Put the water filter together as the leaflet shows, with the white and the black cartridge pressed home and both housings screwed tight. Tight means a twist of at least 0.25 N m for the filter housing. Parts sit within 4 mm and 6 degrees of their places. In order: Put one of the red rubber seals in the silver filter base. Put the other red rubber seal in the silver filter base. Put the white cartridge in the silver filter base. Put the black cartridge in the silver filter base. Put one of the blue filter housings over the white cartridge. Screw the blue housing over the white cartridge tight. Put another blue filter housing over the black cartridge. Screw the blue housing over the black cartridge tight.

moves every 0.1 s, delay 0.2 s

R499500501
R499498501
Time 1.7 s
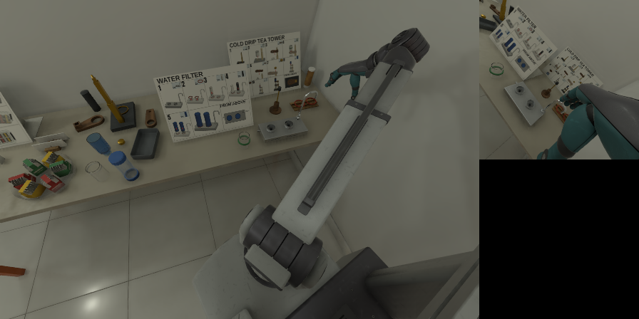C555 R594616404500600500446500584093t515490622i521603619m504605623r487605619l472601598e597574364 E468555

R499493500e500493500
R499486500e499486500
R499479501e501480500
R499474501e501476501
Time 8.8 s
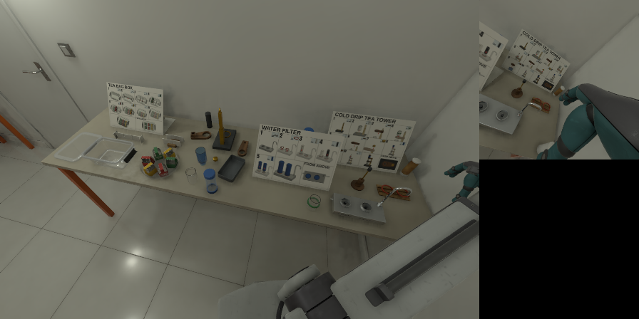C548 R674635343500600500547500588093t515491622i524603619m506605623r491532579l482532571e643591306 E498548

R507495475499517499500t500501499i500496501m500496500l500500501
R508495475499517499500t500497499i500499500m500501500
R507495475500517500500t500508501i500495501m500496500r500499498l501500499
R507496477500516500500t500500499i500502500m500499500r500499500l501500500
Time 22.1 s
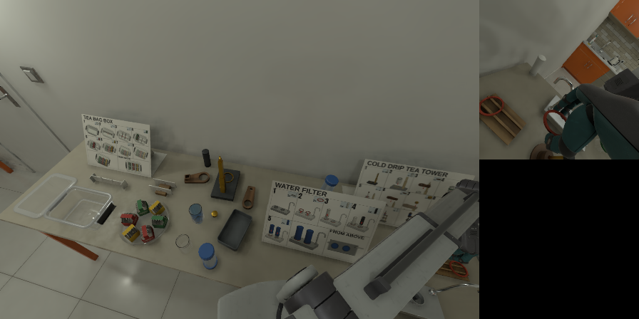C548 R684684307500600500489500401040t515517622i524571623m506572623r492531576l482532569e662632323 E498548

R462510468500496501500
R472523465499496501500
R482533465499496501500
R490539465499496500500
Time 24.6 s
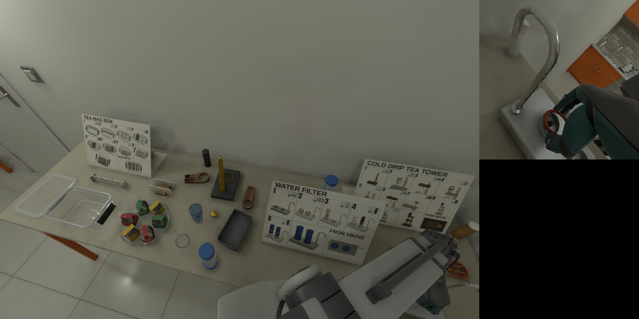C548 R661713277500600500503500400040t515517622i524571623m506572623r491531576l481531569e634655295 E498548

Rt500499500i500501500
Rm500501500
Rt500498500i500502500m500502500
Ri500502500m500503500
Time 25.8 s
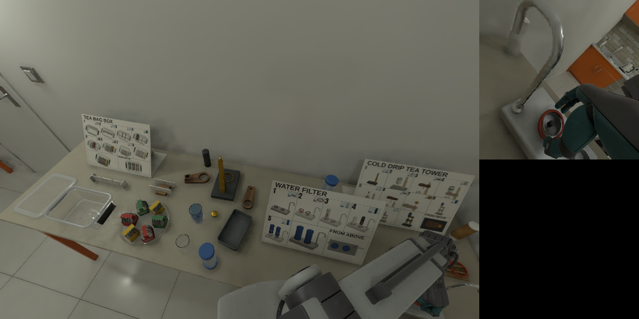C548 R661714277500600500503500400054t515512622i524581623m506581623r491531578l482532570e635656295 E498548

R500504501t500499500i500502500m500502500
R500505501
R499505501
Rt500496500i500504500m500504500
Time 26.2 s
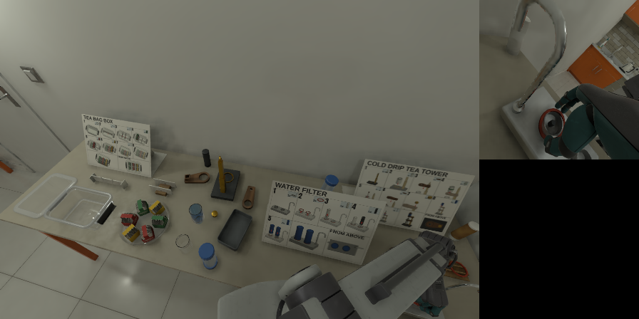C548 R661715277500600500503500400054t515513622i524582623m506582623r491531578l482532570e635657295 E498548

R499501501t500494500i500505500m500505500
hold
hold
hold
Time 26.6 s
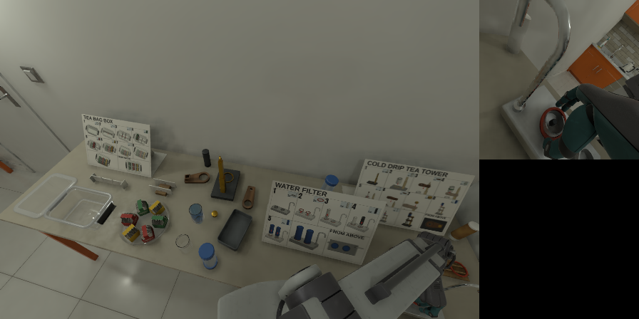C548 R661716277500600500503500400063t515508622i524587623m506587623r491531578l482532570e635658295 E498548

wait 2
R500495501
R500490501
R500489506
R500491512
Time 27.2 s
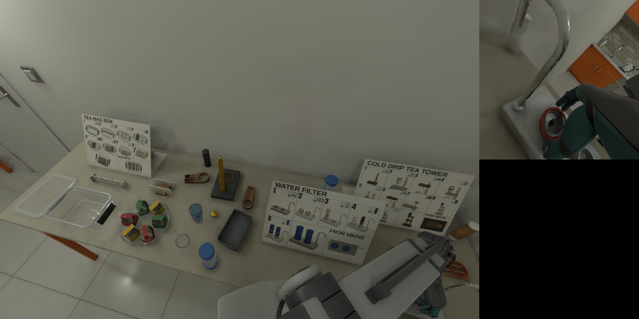C548 R661716277500600500503500400066t515507622i524588623m506588623r491531578l482532570e635657295 E498548

R500495517
R499499519
R499503512
R500506503
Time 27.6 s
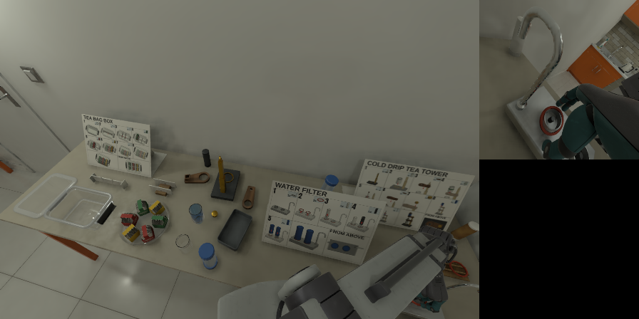C548 R661712281500600500503500400066t515507622i524588623m506588623r491531578l482532570e635655299 E498548

R500505498
R499502495
R499500494
R500500494
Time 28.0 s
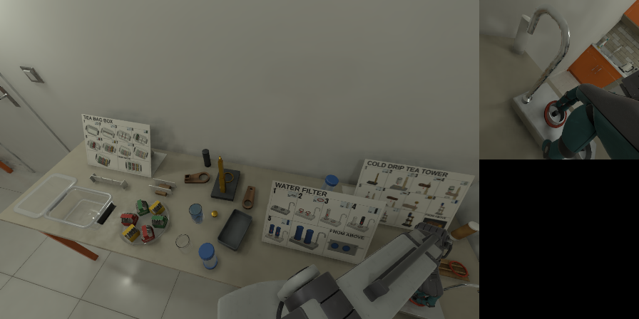C548 R661714283500600500503500400066t515507622i524588623m506588623r491531578l482532570e635656301 E498548

R500501494
R500502495
R500503495
R500504496
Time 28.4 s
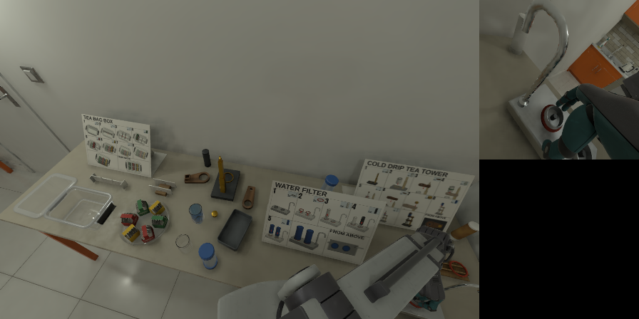C548 R661714280500600500503500400066t515507622i524588623m506588623r491531578l482532570e635656298 E498548

R500503497
R500501497
hold
hold
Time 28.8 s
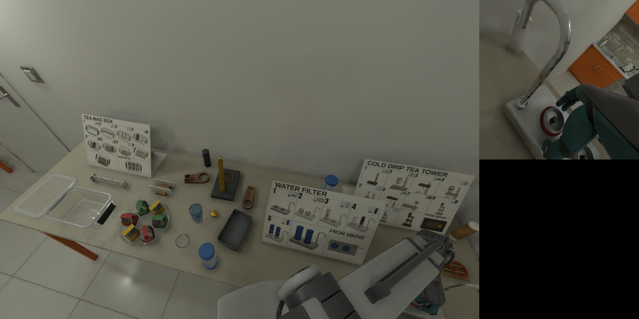C548 R661716278500600500503500400066t515507622i524588623m506588623r491531578l482532570e635658296 E498548

hold
R500488501t500498500i500502500m500503500
R500475501
R501460500m500502500
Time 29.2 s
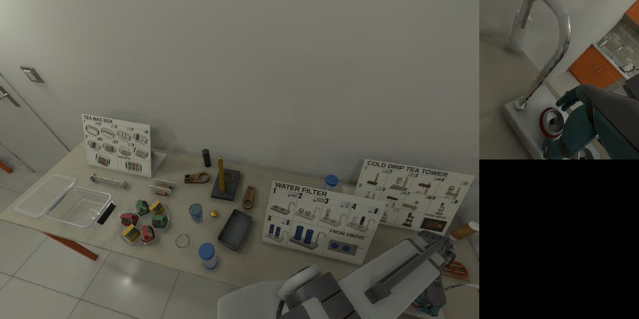C548 R661716278500600500503500400066t515507622i524588623m506588623r491531578l482532570e635658296 E498548

R503450500
R506445502
R510445504
R517448505
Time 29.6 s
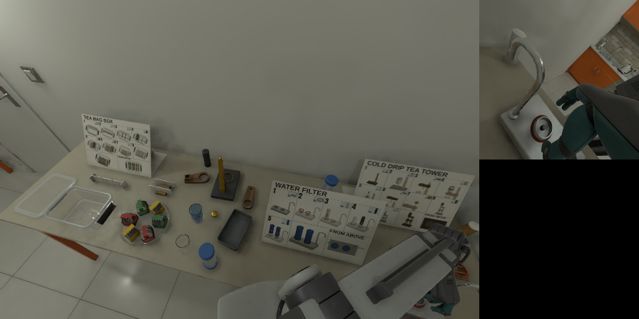C548 R661701277500600500503500400070t515505622i524590623m506590623r491531578l482532570e635645296 E498548

R526451506
R536457507
R544465509t500499500i499501500m500501500
R550476512t500497500i499503500m500503500
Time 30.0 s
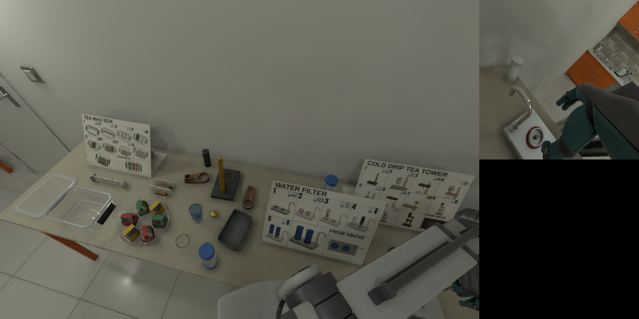C548 R669678279500600500503500400070t515505622i524590623m506590623r491531578l482532570e641627297 E498548

R553487514t500499500i500501500m500501500
R553497516500499499500t500497500i500503499m500503500
R551507517t500499500i500501500m500501500
R545520519500500499500t500496500i500504499m500504500
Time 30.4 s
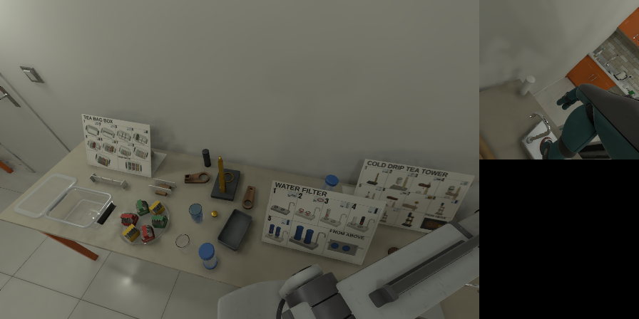C548 R688668283499600500503500400074t515503622i524592622m506592623r491531578l482532570e661618302 E498548

R539532520500501499500t500495500i500504499m500505500
R532542519500502499500t500496500m500504500
R526547519500502499500
R521549518500503499500
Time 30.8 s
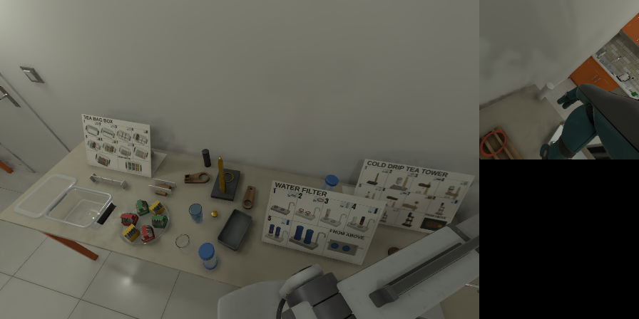C548 R708675290499600500503500400081t515500622i524595622m506596623r491531578l482532570e680625309 E498548

R518548517500504499500
R514542514501503499500
R509534511501502500500
R506523508500502500500
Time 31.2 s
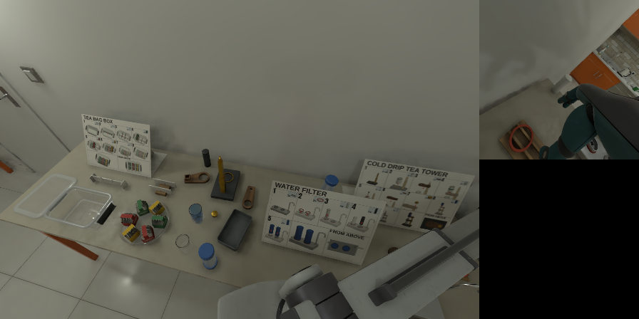C548 R718696298500600499498499400084t515498622i524597621m506597623r491531578l482532570e692642316 E498548

R504514505
R502507503
hold
R499500501
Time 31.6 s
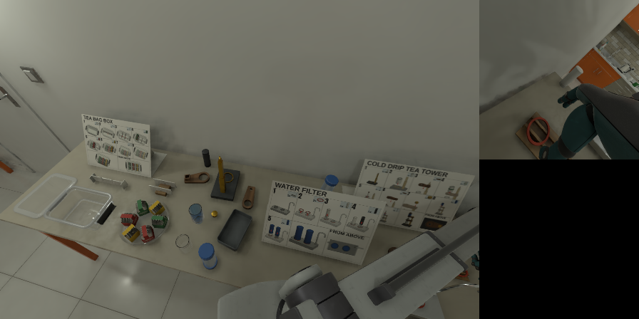C548 R721707301499600500495500400084t515498622i524597621m506597623r491531578l482532570e696652320 E498548

R499500500
hold
hold
hold
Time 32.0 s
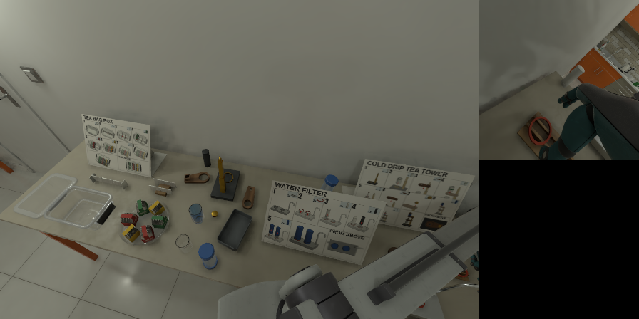C548 R722708301499600500495500400084t515498622i524597621m506597623r491531578l482532570e697653320 E498548

R499506502t500502500i500499500m500499500
R499513502t500504500i500498500m500498500r500499497l501500498
R499522502t500502500i500498501m500497500r501500500l500500501
R500528502t500506500i500497501m500495500r500500499l501500500
R500527501t500502500i500497501m500497500r500500501l500500502
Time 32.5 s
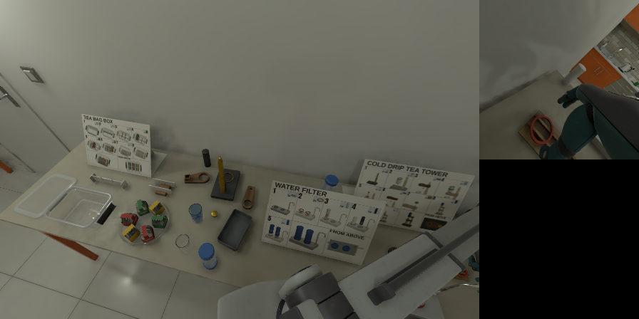C548 R722711301499600500495500400082t515500622i524596621m506597623r491531577l482532570e697656320 E498548

R499523500t500500499i500502500m500499500
R499516500t500501500i500499500m500498500
R499511501t500501500m500499500
R499505501t500503501i500497501m500498500r500499497l501500498
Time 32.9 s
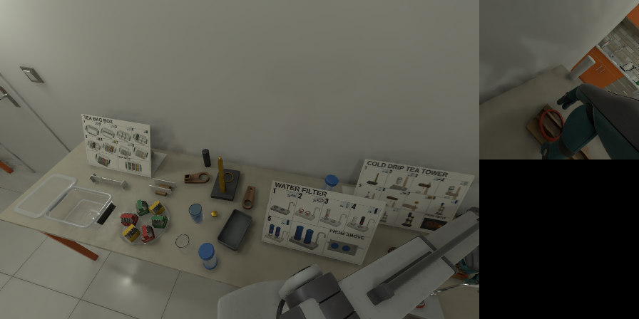C548 R722722301499600500495500400075t515503622i524593622m506593623r491531578l481532570e697666320 E498548

Rt500501500i501500500m500499500r500500499l501501500
Ri500499500
Rt500501500i500492501m500497500r500501501
Rt500505500i500489501m500494500l500500501
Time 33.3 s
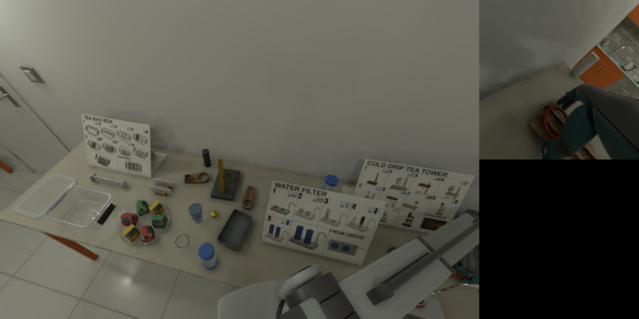C548 R722725301499600500495500400072t515505622i524592622m506591623r491531577l482532569e697668320 E498548

Rt500508500i500488500m500491500
Rt500510500i500497500m500489500
Rt500508500i500498500m500495500
Rt500495500i500501500m500496500
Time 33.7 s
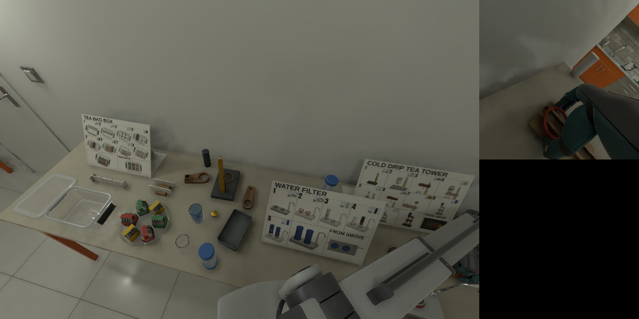C548 R722725301499600500495500400057t515510622i524580623m506583623r492532578l482532570e697668320 E498548

Rt500497500i500497500m500499500r500499498l501500499
Rt500500499i500496500m500498500r500499496l501499497
Rr500499496l501499496
Rt500503500i500496500m500498500r500499496
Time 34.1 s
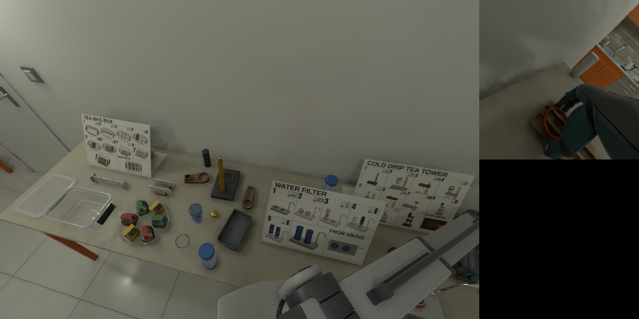C548 R722725301499600500495500400054t516510622i524579623m506579623r492531577l482532570e697668320 E498548

Rt500503500m500497500r500499496l501500498
Rt500503500i500496500
Rt500504500i499496500m500496500
Rt500504500i499496500l501500500
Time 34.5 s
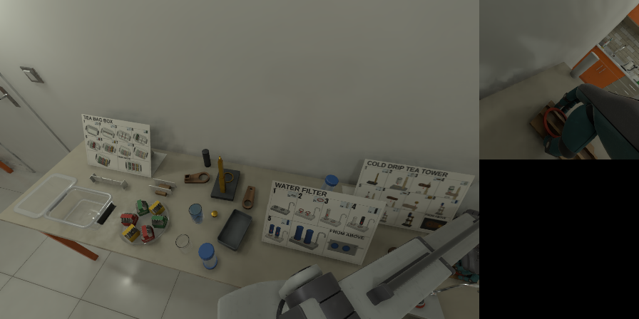C548 R722725301499600500495500400048t515513622i524576623m506577623r492530573l482531566e697668320 E498548

Rt500505499i500496499m500496499
hold
Rt500501500i500499500m500499500r500500501l500500502
R499495501r500500502l500501503
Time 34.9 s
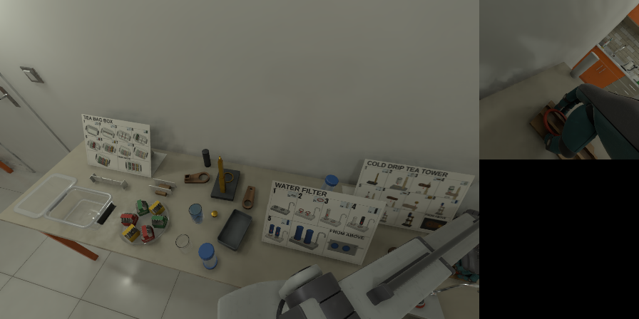C548 R722725301499600500495500400042t516516622i524572623m506573623r492530572l483531565e697668320 E498548

R500489501i500499500r500501503l500501504
R498478501i500504500m500504500
R494466503
R486458505500498500500i500501500m500501500r499500501
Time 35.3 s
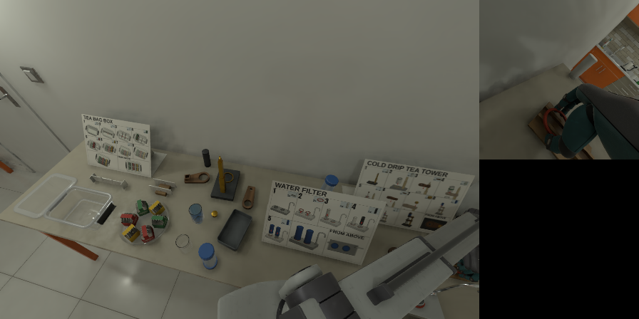C548 R722722301500600500495500400041t515516622i524572623m506573623r492531575l482532568e697667320 E498548

R477453508500496500500i500501500m500501500
R469454510500495500500i500495500m500495500
R465456511500494500500
R461458512500493500500
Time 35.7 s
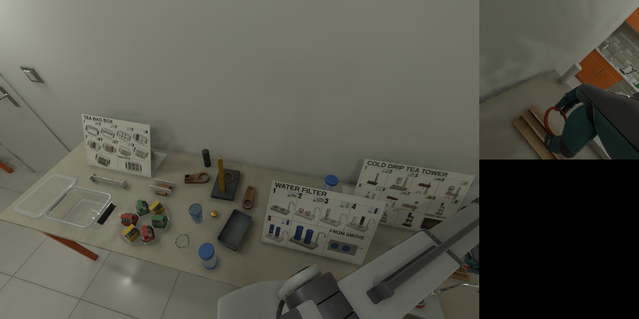C548 R715704304500600500499500400045t515516622i524575623m506576623r491531577l482532569e691652321 E498548

R458460512500492500500t500502500
R457462512499492500500
R458462513499491500500
R463467513500492501500
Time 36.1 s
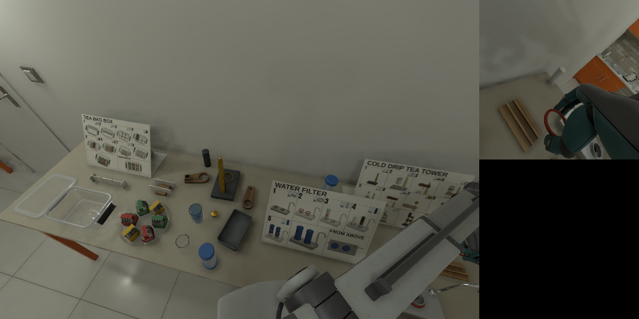C548 R698687308500600500510500401042t515515622i524572623m506572623r491531577l482532569e672636323 E498548

R470475510500494501500
R481484506500496501500
R491493504
R498498502
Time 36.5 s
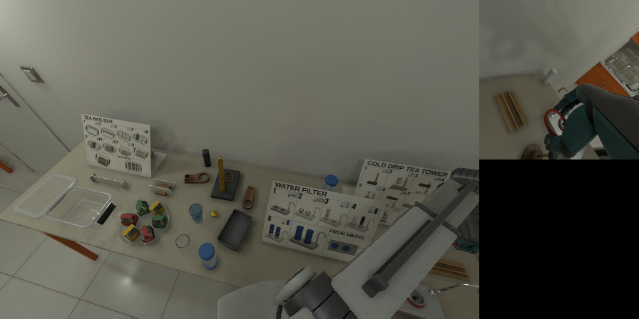C548 R684674312500600500521500402041t515516622i524571623m506572623r491531577l482532569e655624325 E498548

hold
hold
hold
hold
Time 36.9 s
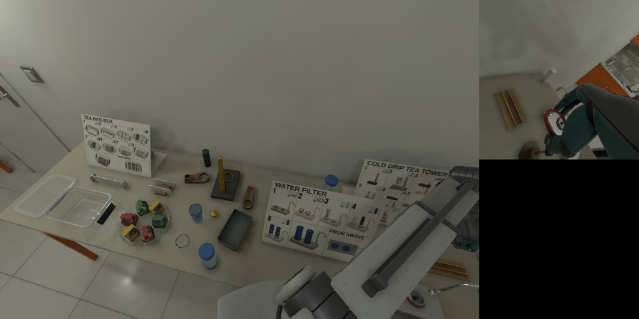C548 R683673313500600500521500402041t515516622i524571623m506572623r491531577l482532569e653623326 E498548

B497505500
B492514500
B486523499
R496498499500500499500 B481531499
B477538499
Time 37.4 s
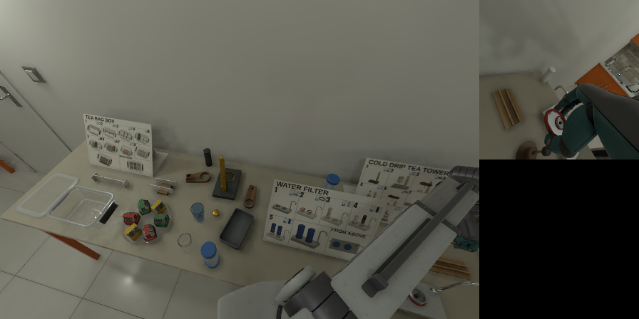C548 R679672314499600500521500402041t515516622i524571623m506572623r491531577l482532569e650621327 E498548

R499499500 B475543499
B472547498
B472547498
B473545499
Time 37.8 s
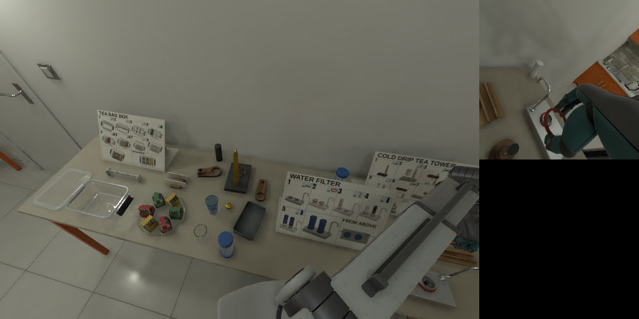C548 R680671309500600500520500402041t515516622i524571623m506572623r491531577l482532569e652621324 E498548

B475542499
B478537499
B483529499
B488520499
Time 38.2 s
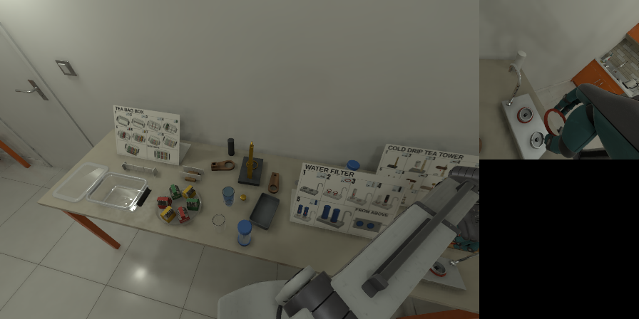C547 R682671314500600500521500402041t515516622i524571623m506572623r491531577l482532569e653621329 E498548

B494510499
hold
hold
hold
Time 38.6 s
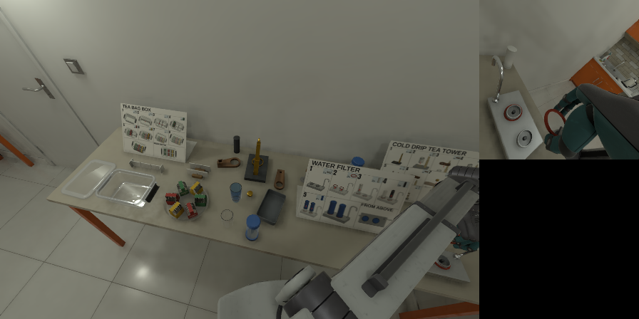C548 R683671315500600500522500402041t515516622i524571623m506572623r491531577l482532569e652621328 E498548

hold
hold
hold
R499509502
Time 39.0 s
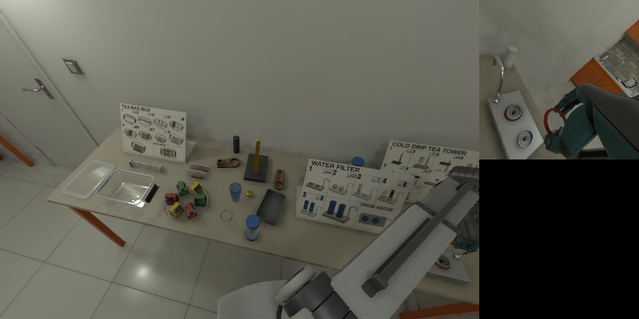C547 R685669319500600500521500402041t515516622i524571623m506572623r491531577l482532569e654619333 E498548

R498519502
R498531503
R499539503
R498544502
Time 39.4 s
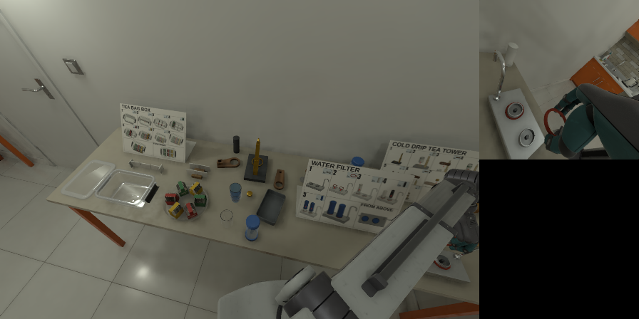C547 R685674320500600500521500402041t515516622i524571623m506572623r491531577l482532569e654622333 E498548

R497543501
R497537501
R498527502
R499518501
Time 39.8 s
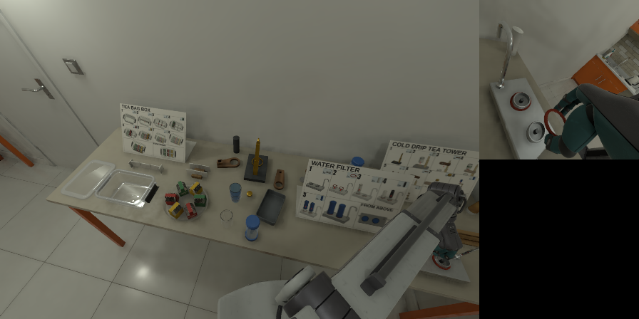C547 R684693320500600500521500402041t515516622i524571623m506572623r491531577l482532569e654637333 E498548

R500511501
R499506500
hold
hold
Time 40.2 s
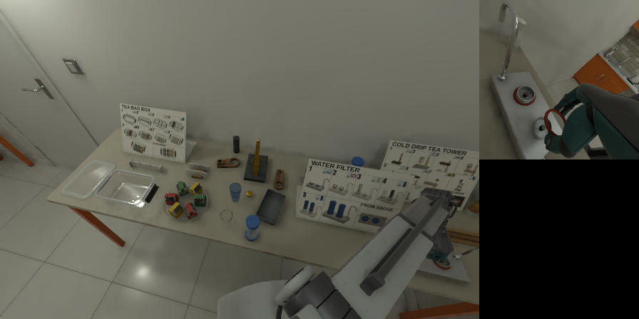C547 R684700320500600500521500402041t515516622i524571623m506572623r491531577l482532569e654645334 E498548

R500499501
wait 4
R500504500
R500509500
R501513500
